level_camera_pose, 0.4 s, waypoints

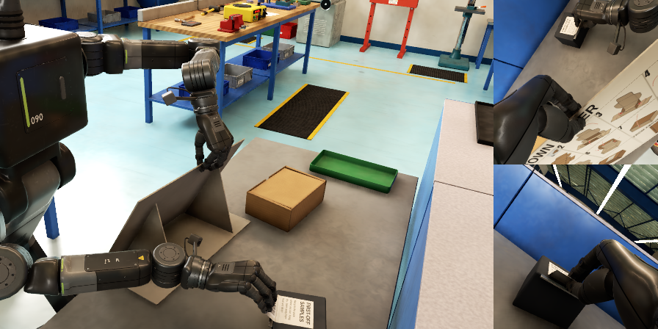R 98 676 702, 71 70 -10, 69 -72 -10, 0, tips 15 40 124, 21 49 125, 5 50 125, -13 48 122, -28 49 110. L -67 520 980, -23 95 20, -72 -31 62, 0, tips 15 -37 123, 21 -49 125, 4 -49 123, -13 -47 122, -27 -48 109. Base. Camera 776, 4 46 89, 100 -8 0
R525669426571570490569428490000t500500500i500500500m500500500r500500500l500500500 L483630495477595520428469562000t500500500i500500500m500500500r500500500l500500500 B500500500

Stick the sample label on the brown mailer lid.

R528659425571569490569428490000t504528486i499484492m500493496r501495497l500501500 Lt499475490i497522489m500504498r501503499
